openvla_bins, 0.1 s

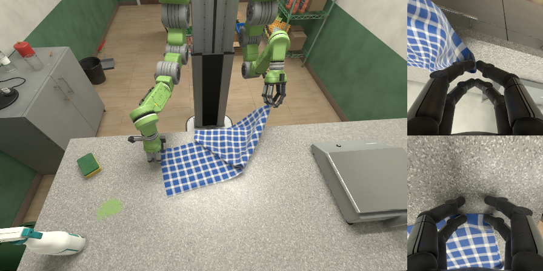R -207 86 827, -3 58 81, -7 -81 58, 30, tips 18 -23 146, 18 23 146, -18 23 146, -18 -23 146. L 322 -147 857, 4 93 36, 95 -15 26, 0, tips 18 7 147, 18 -8 147, -18 -5 148, -18 5 148. Camera 741, 0 -58 -81

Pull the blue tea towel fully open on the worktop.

128 128 128 128 128 128 60 128 128 128 128 128 128 128 128 128 128 128 128 128 128 128 128 128 128 0 128 128 128 128 128 128 128 128 128 128 128 128
